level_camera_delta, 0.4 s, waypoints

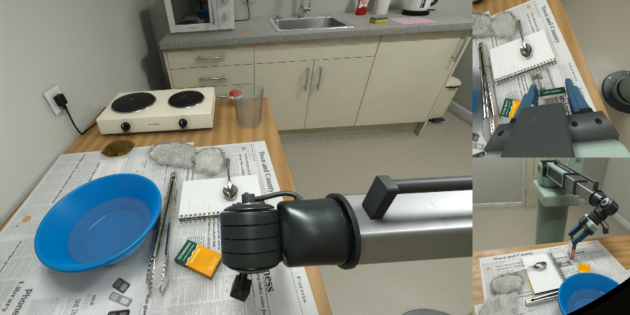R 17 405 293, 6 77 64, 100 0 -10, 56. Camera 521, -3 63 78, 100 5 0

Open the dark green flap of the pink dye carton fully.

R500500500500500500494
